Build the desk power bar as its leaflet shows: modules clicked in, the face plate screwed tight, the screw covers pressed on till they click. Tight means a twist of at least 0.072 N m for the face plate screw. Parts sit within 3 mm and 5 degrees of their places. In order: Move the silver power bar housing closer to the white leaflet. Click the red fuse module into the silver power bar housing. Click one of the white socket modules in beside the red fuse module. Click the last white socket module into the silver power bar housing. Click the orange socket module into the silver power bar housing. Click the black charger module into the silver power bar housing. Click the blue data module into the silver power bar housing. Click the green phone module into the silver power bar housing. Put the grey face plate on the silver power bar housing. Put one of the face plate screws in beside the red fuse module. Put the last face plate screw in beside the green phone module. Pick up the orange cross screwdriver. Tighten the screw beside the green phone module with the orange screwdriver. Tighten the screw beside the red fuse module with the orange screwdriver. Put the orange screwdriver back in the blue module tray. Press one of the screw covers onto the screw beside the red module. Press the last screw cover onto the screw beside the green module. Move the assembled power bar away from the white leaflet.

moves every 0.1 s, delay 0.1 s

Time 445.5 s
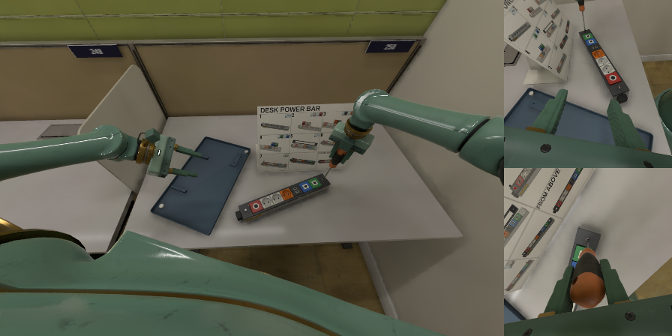C555 R578621348500600500576500435033e602545283 L459607331581557512493530405055e370548274 E516554

R500501501500527501500
R500501501500527501500
R500500500500500500500
hold
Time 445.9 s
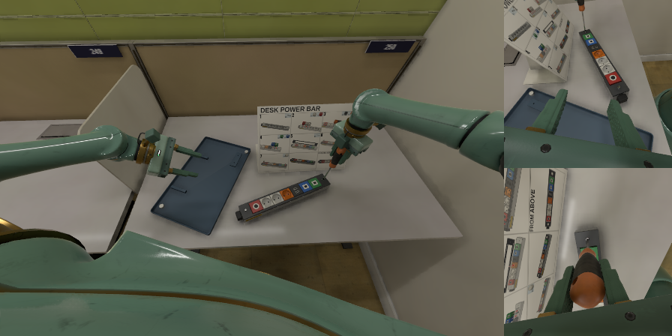C555 R578621348500600500547500412033e601543284 L459607331581557512493530405055e370548274 E516554

hold
hold
hold
hold
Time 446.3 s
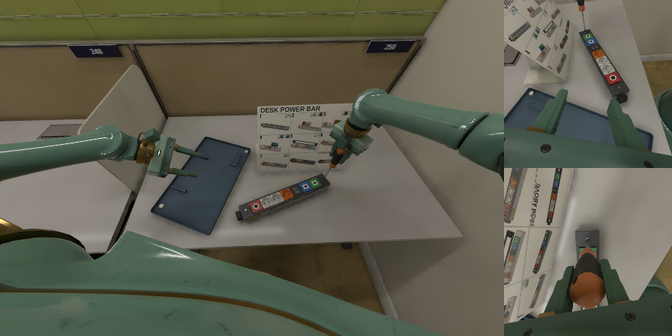C555 R578621348500600500556500417033e601544283 L459607331581557512493530405055e370548274 E516554

R500500500500506500500
R500500500500511500500
R500500500500513500500
R500500500500513500500
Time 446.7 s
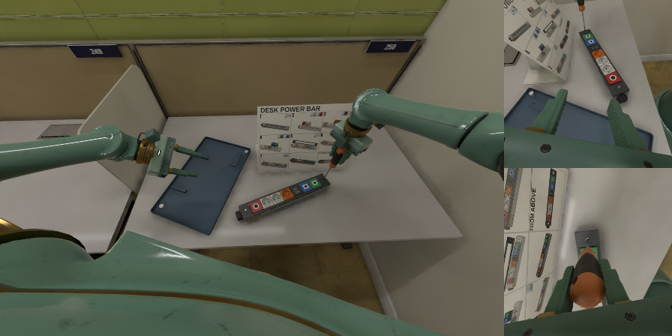C555 R578621348500600499547500412033e601543284 L459607331581557512493530405055e370548274 E516554

R500500500500509500500
hold
hold
R500500500500496500500
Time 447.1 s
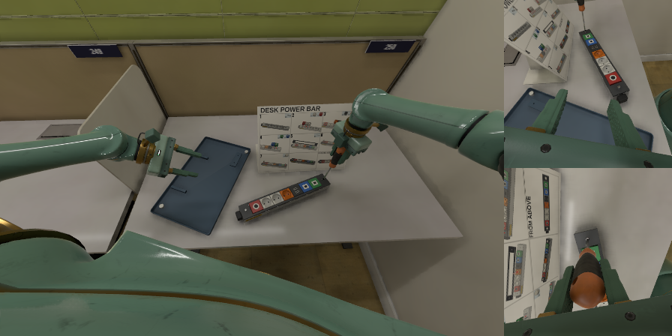C555 R578621348500600499538499407033e601543284 L459607331581557512493530405055e370548274 E516554

R500498500500493500500
R499489498501493500500
R496479497501492500500
R489481495500482500500
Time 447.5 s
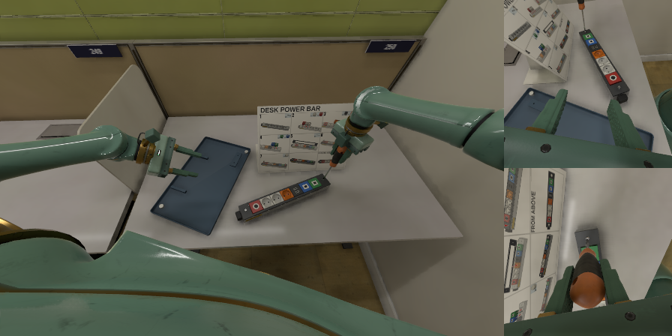C555 R577618348500600500546500411033e602542283 L459607331581557512493530405055e370548274 E516554

R484490493499470500500
R481496493499464500500
R480497491500463500500e499500501
R480497491500464500500e499499501
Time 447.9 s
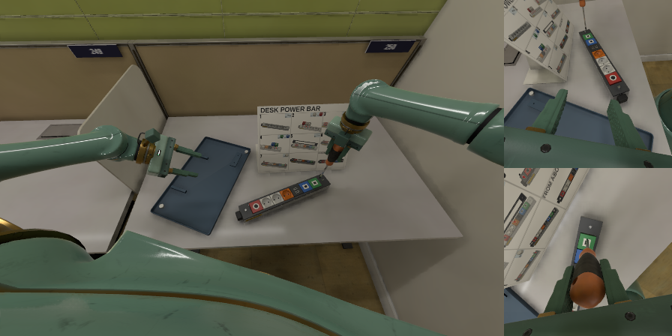C555 R570614345500600500580500440033e602541283 L459607331581557512493530405055e370548274 E516554

R480497491500464500500
R480498491500464500500
R481498491500463500500
R480498492499464500500
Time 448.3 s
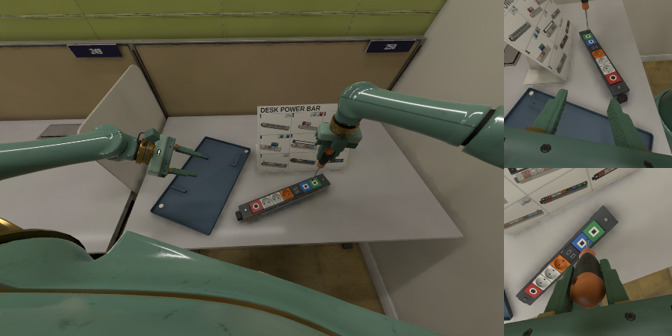C555 R562613341500600500600500491033e602541283 L459607331581557512493530405055e370547274 E516554

R480498492499464500500
R480499491500464500500
R480499491500463500500
R480499491500463500500
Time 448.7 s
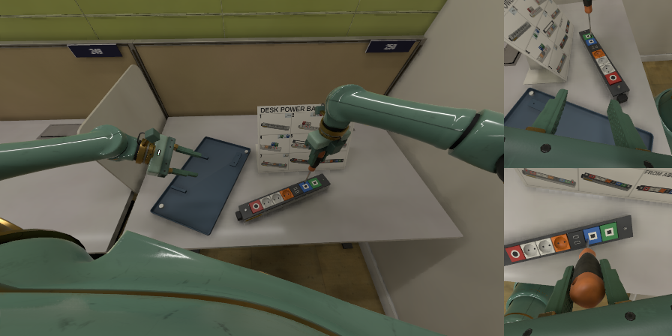C555 R553612338500600500589500545033e600543284 L459607331581557512493530405055e370547274 E516554

R480499491500464500500
R480499491500464500500
R480499491500464500500
R481498492500464500500
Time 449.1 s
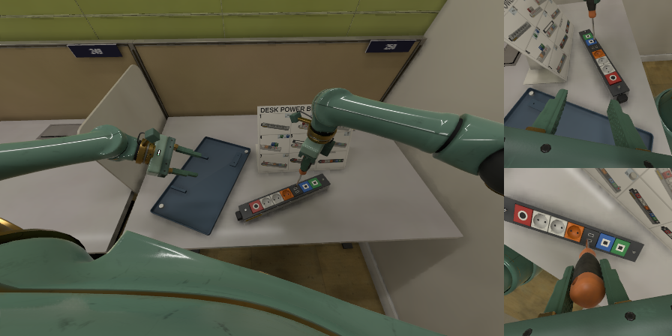C555 R544612334500600500552500585033e598546285 L459607331581557512493530405055e370547274 E516554

R480499491500463500500
R480499491500463500500
R481498492500464500500
R479499492500464499500
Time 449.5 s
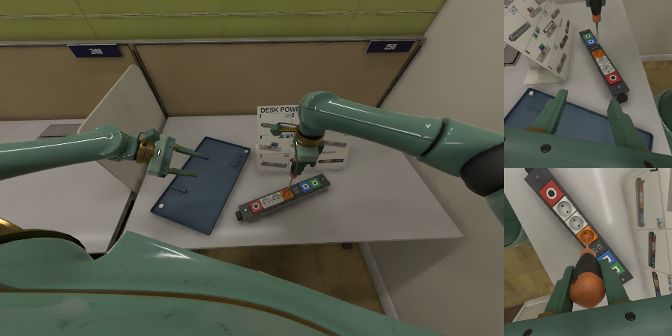C555 R536611330500600500499500600033e594549286 L459607331581557512493530405055e370547274 E516554

R479499492500464499500
R480498492500464500500
R480498491500464500500
R480499491500464500500
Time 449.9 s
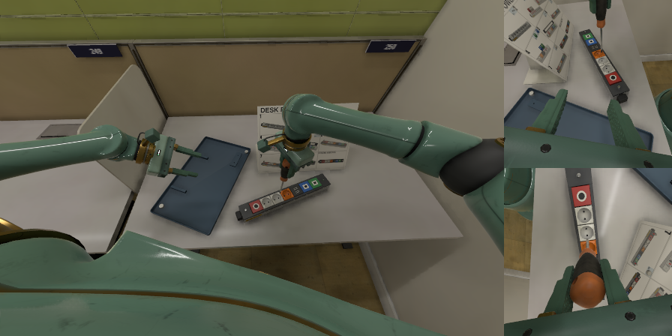C555 R527611327500600500446500584033e589552288 L459607331581557512493530405055e370547274 E516554

R480498492500463500500
R480498492500463500500
R481499491500464500500
R481498491500464500500
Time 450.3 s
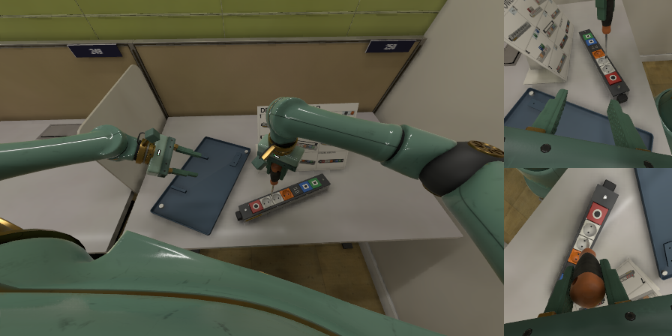C555 R518611323500600500410500543033e583554290 L459607331581557512493530405055e370547274 E516554

R480498491500464500500
R479499492500464499500
R480498492500464500500
R480498492500464500500
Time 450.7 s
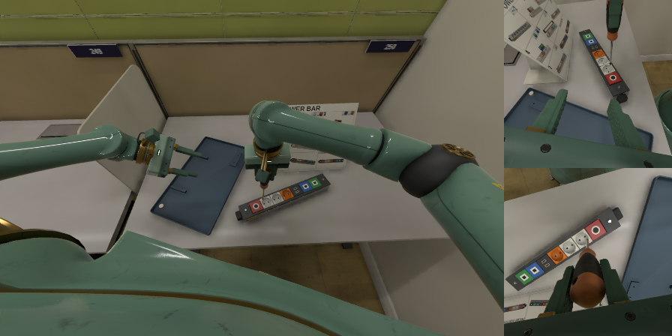C555 R509610320500600501401500489033e577557291 L459607331581557512493530405055e370547274 E516554

R481499491500464500500
R481499492500464500500e482510499
R481498492500463500500e481510499
R482500492500463500500e482509499
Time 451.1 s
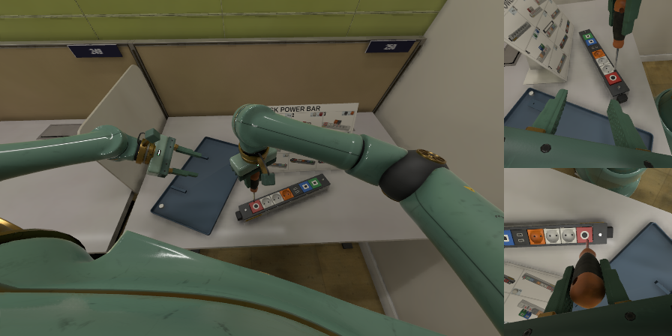C555 R501610316500600500421500439033e570561291 L459607331581557512493530405055e370548274 E516554

R485503494500466500500e484510498
R488508495500477500500
R490512496500487500500
R495509498
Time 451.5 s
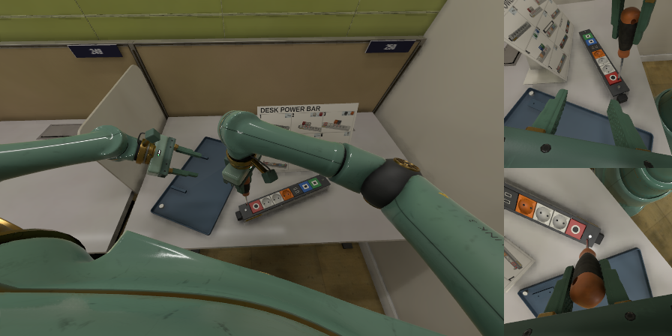C555 R495612314500600500453500412033e563565290 L459607331581557512493530405055e370548274 E516554

hold
R500500498501500500500
R500499498
hold
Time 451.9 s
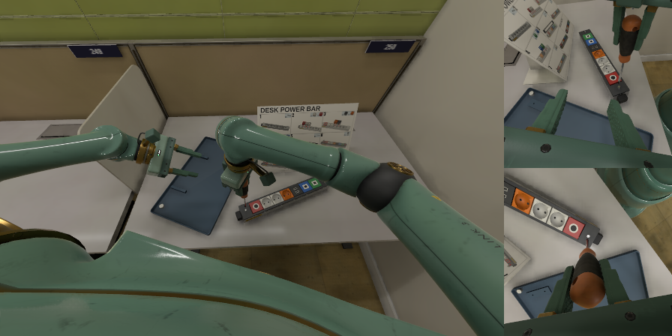C555 R493614313500600501456501410033e562567289 L459607331581557512493530405055e370548274 E516554

hold
hold
R501499500
R502499500
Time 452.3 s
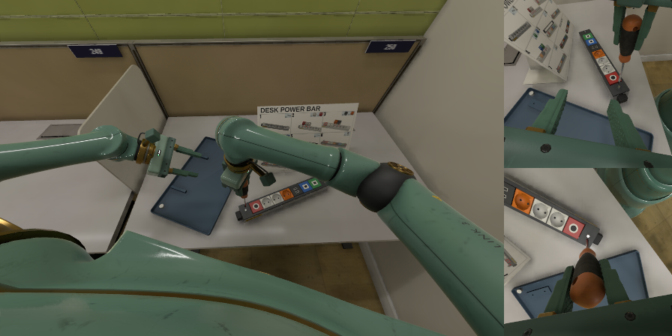C555 R494614313500600501456501410033e562567289 L459607331581557512493530405055e370548274 E516554

hold
R500499499500499500500
hold
hold
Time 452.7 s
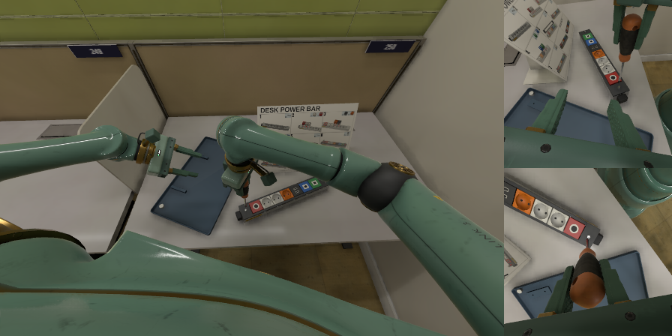C555 R494614313500600501456501410033e562567289 L459607331581557512493530405055e370548274 E516554

R500501500
R500503500
R500505499
R499505498
